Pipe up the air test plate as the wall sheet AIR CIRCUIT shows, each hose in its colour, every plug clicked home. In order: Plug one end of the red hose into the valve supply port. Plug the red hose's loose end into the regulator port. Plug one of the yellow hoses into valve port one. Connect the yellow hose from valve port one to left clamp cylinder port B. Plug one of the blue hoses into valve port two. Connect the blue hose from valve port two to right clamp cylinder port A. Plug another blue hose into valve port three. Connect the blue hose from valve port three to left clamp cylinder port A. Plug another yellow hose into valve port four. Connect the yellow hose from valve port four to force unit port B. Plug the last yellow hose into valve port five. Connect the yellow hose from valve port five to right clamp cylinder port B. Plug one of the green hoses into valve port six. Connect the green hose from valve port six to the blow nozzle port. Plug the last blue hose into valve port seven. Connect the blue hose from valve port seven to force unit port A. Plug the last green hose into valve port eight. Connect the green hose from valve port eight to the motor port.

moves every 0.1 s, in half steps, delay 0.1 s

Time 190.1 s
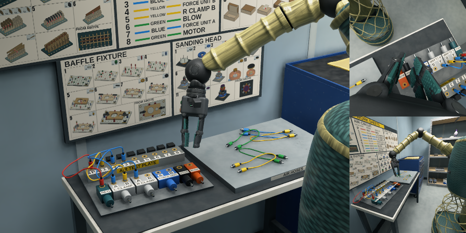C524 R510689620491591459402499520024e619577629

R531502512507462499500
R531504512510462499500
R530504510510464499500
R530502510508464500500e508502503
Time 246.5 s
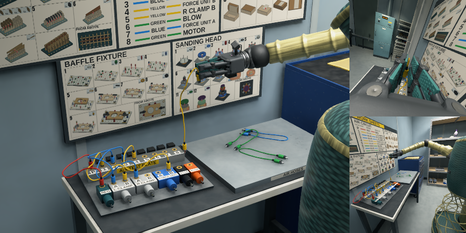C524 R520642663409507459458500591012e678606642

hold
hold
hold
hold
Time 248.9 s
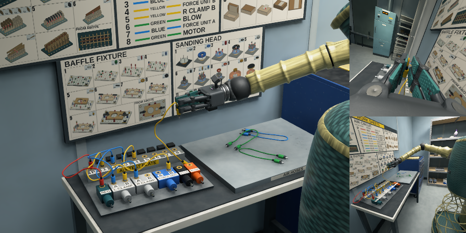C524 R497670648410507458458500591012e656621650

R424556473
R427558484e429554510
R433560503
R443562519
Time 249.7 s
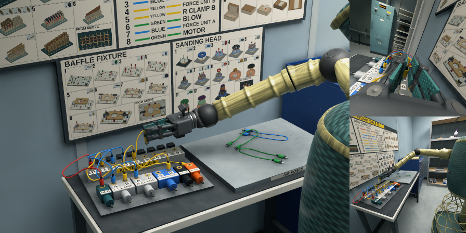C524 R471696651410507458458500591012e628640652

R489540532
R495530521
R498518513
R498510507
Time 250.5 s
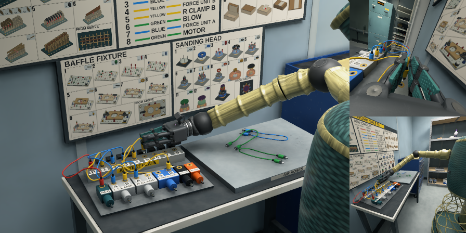C524 R469705658409507459458500591012e623645651

hold
R501500499
R503500500
hold
hold
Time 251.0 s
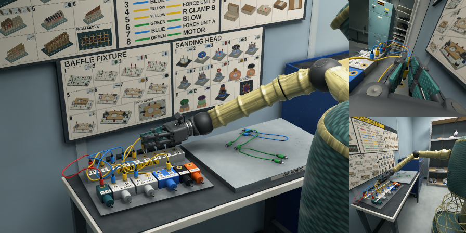C524 R470705658409507459458500591012e624645651

hold
R499508499
R497518500
R499520501
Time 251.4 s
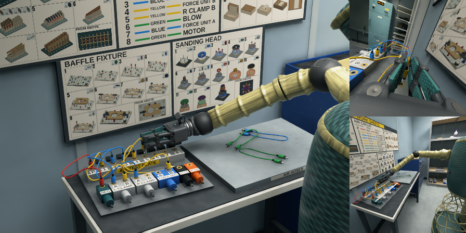C524 R470707658409507459458500591012e623646651

R500514500
R504510501
R508512503
R508518503
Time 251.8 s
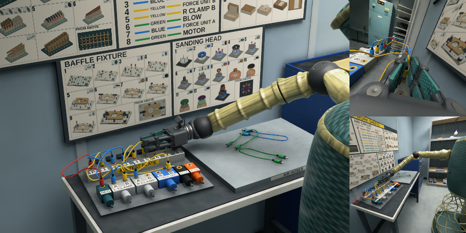C524 R470709658409506458458499591012e623649651

R506522503
R504524501503500492500
R503524500504500487500
R501524501
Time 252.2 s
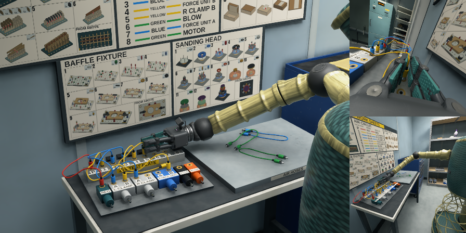C524 R470711659409507458458499591012e622648651

R501516501
R501506501
R500498500
R500496500
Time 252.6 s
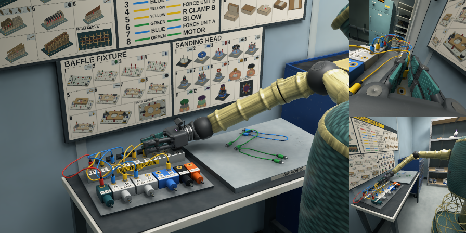C524 R470711659410510458458500591012e622647651

R503494500
R503494500
hold
hold
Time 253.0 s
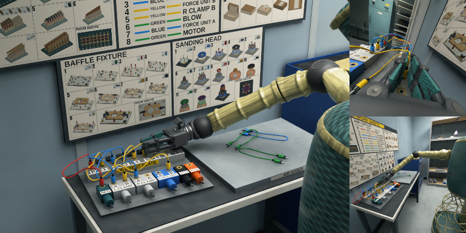C524 R470711658410511459458500591012e622646651

R503498500
R503500500500500500512
hold
R500502500
hold
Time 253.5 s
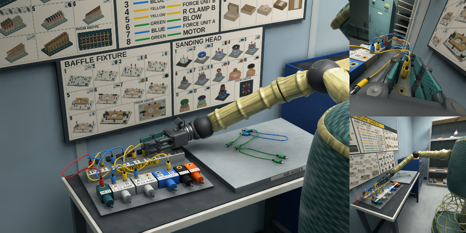C524 R470711659410511459458500591025e622646651

R500500500
R507496502
R514496506
R528492512
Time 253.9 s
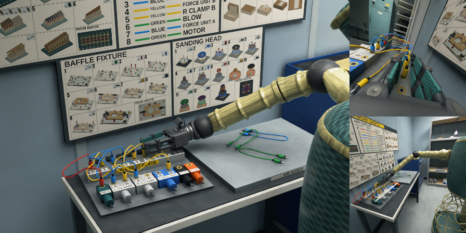C524 R471711659410511459458500591025e623646651

R541486516
R552472522
R555462525500500497500
R546458516503500492500
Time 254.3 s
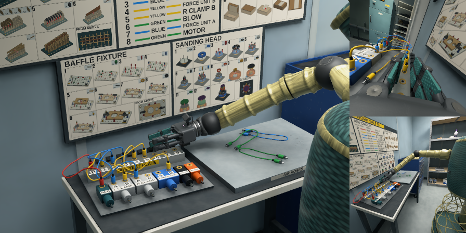C524 R480707663409511459459500591025e633640653

R534462506506500486500
R516470493510500479500
R502478487512500475500e492424489
R497488489509500483500e503466494
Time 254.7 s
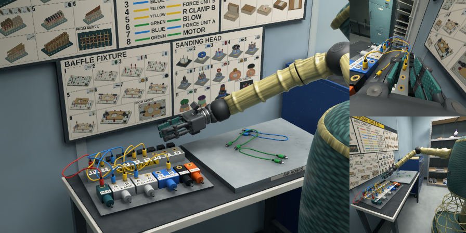C524 R487700664411524460459500591025e636625651

Re518518505
R501500501e527540508
Re527546508
Re525546506
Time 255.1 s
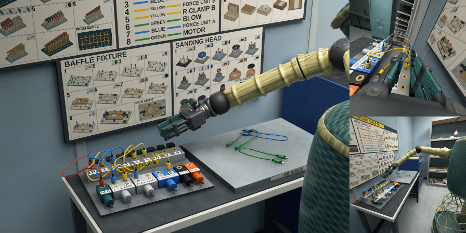C524 R487699663413529461460500591025e641632652

Re524546505
Re521550505
R499500499500502497500e514534503
R493498487506502483500e494472497
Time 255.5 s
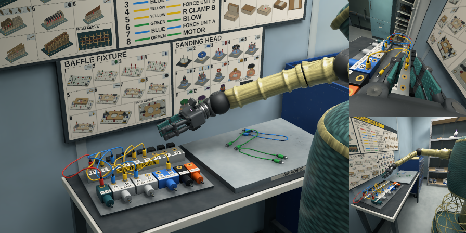C524 R486699663413530462460500591025e645640653

R488496476512502472500e463412491
R486494471515502466500
R489500472515502464500
R491500476515502464500
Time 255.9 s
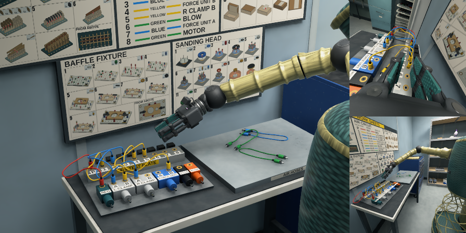C524 R484699659420550466461500592025e635619650

R489498474515502464500
R489498474516502462500
R489502474516502462500
R489506474516502462500
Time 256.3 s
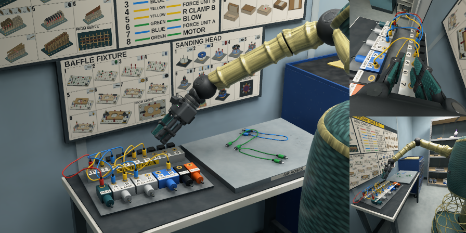C524 R482699653436572474463500593025e615594638

R491508476513502462500
R489508477513502462500e388432413
R489510477516502462500e389446410
R491514476516502462500e387456406
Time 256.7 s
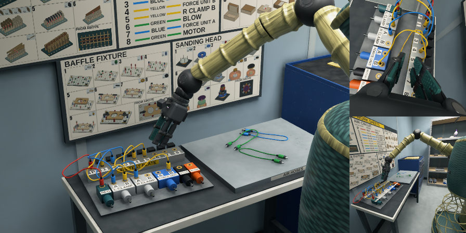C524 R480701649457589483465500593025e593579620

R489514474513502462500
R489512474513502462500
R491514473512504463500
R491514473512506466500e418508429
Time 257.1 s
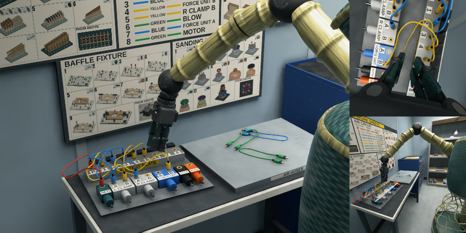C524 R478703644482598494466500594025e571575601

R491516476510508470500
R493522481508510476500
R493526481505510485500
R496528487503510492500
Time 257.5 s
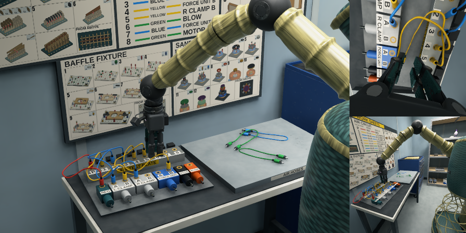C524 R477708639502600501473500596025e558579591

R499524493501508496500
R499520496
R500516497
hold
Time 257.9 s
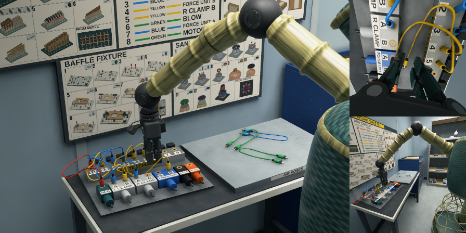C524 R476712638505600501477500597025e555581589

hold
R500500500
R499508504500502497500
R497518508
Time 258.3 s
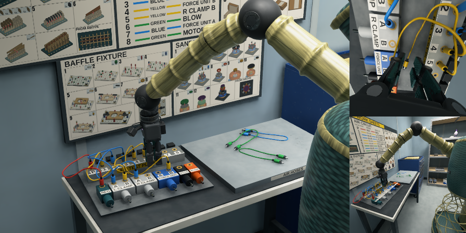C524 R476713638505600501477500597025e554582589

R498528507500500497500
R501534504
R503532500501500499500
R503528497e494514506
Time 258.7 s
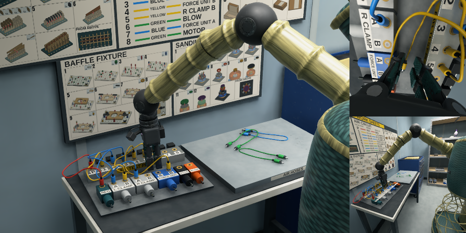C524 R476720639507600501478500597025e552587590

R503526497
R504526499
R501520499
R501512499
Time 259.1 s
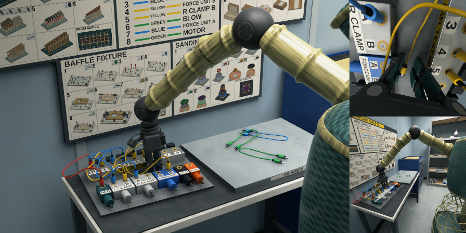C524 R477725639507600502478500598024e551590592

R501508499500500500490
R501508499500500500490
R501508499500500500490
R500506497499500499493
